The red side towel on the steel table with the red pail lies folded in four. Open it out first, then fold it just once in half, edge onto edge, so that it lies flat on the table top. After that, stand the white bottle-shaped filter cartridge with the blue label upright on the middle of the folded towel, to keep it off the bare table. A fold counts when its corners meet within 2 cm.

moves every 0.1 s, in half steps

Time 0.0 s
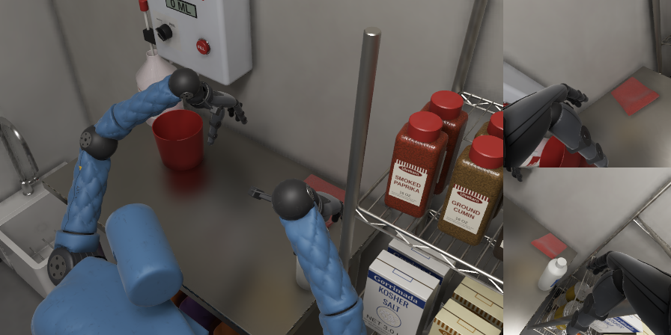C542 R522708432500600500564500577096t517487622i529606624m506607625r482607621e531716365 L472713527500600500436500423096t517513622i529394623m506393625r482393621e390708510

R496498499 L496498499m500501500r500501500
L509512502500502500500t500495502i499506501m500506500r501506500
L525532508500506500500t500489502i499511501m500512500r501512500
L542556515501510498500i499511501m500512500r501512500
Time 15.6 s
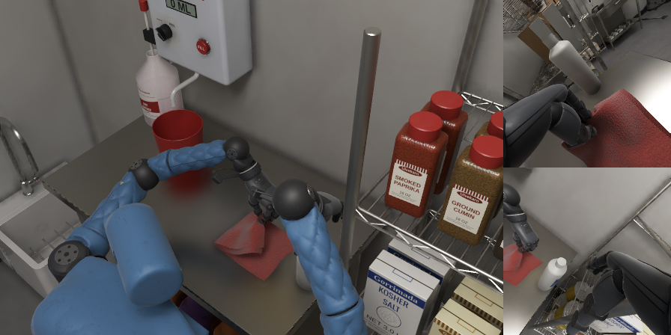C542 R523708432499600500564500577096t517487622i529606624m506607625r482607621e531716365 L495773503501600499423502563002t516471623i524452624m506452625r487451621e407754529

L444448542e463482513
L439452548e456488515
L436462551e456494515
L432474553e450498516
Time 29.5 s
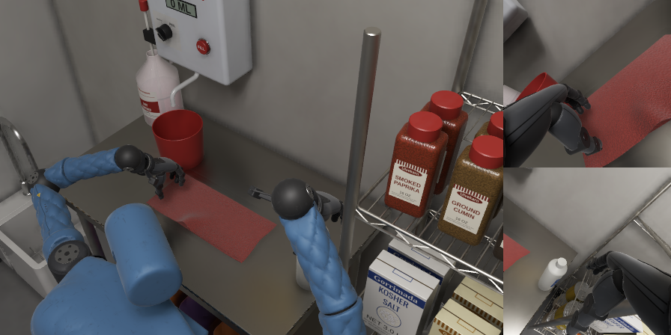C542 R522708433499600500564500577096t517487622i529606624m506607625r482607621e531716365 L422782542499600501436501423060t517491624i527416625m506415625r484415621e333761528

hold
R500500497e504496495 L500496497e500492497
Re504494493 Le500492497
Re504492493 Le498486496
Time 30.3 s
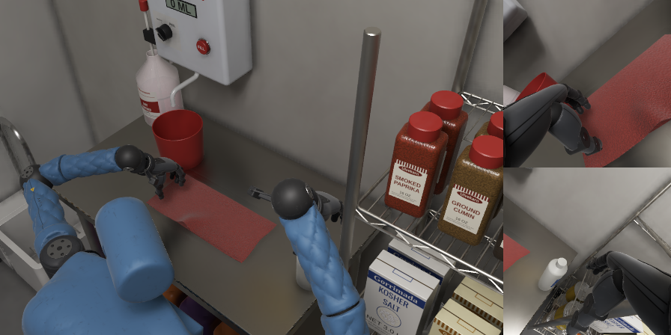C542 R522708433500600500564500577096t517487622i529606623m506607625r482607621e532712361 L422782542499600501436501423060t517491624i527416625m506415625r484415621e331755525

Re504484485 Le495476493
Re503484484 Le496474492
Re503484484 L500500497e496474492
Re503482484 Le498474493
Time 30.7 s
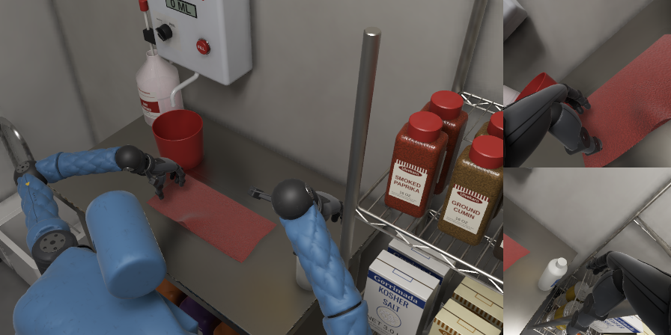C542 R522708433500600500564500577096t517487622i529606623m506607625r482607621e532708357 L423782542499600501436501423060t517491624i527416625m506415625r484415621e329749523

Re503480484 Le498472493
Re503480484 Le498470493
Re503480484 Le498470493
Re503478484 Le498470493
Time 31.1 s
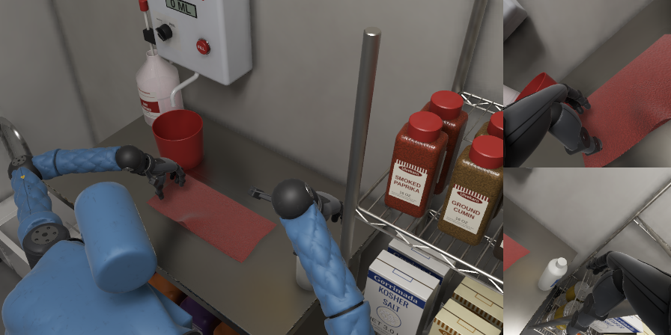C542 R522708433499600500564500577096t517487622i529606623m506607625r482607621e533703354 L423782542499600501436501423060t517491624i527416625m506415625r484415621e328742521

Re500476484 Le500470494
Re500478484 Le500470494
Re500480487 Le501472496
Re502480488 Le501474496
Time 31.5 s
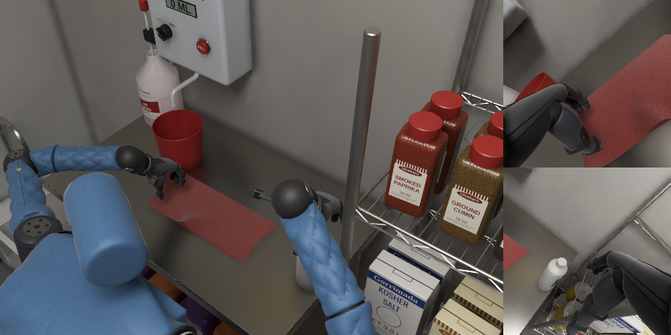C542 R522708433499600500564500577096t517487622i529606623m506607625r482607621e532698350 L423782542499600501436501423060t517491624i527416625m506415625r484415621e328736520

Re500478487 Le501474496
Re500476487 Le501472496
Re500476487 Le504472495
Re500474487 Le504470495
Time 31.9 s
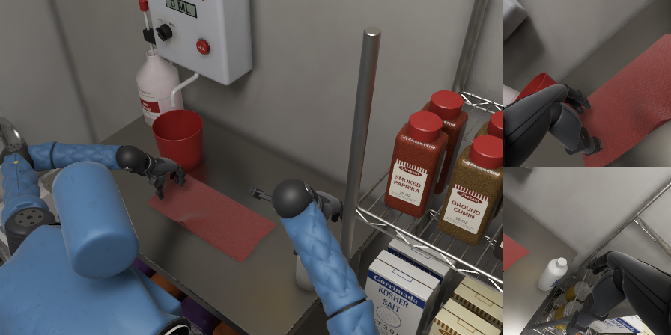C542 R522708433499600500564500577096t517487622i529606623m506607625r482607621e532693347 L423782542499600501436501423060t517491624i527416625m506415625r484415621e328729519

Re499474489 Le505470497
Re499476489 Le505472497
Re501476490 L498496499e505474497
Re501474490 Le505472497
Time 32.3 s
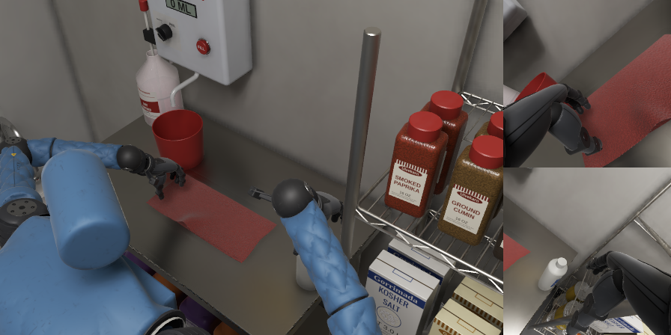C542 R522708433499600500564500577096t517487622i529606623m506607625r482607621e532687344 L423782542499600501436501423060t517491624i527416625m506415625r484415621e329723518

Re499474492 Le507472498
Re499478492 Le507478498
Re500482494 Le504482498
Re500484497 Le504484498
